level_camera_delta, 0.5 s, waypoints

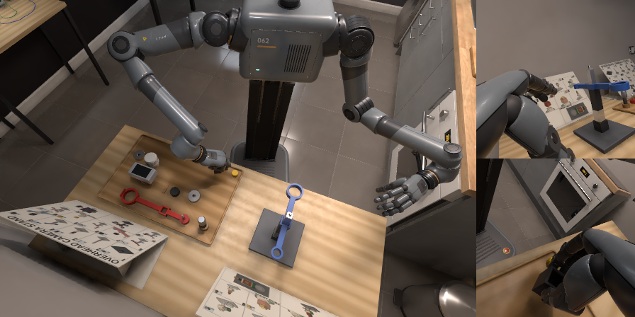R -77 899 491, 0 100 0, 99 0 13, 24, tips 17 26 123, 25 66 125, 6 66 124, -13 41 57. L 473 767 310, -74 67 -9, 47 61 64, 96, tips 17 13 122, 29 -106 123, 6 -107 125, -18 -107 121. Base. Camera 976, 1 86 51, 100 -1 0

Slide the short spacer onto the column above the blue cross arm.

R521463474500507500485t503527490i499485495m500485494r500500500 L500500500 B500500500
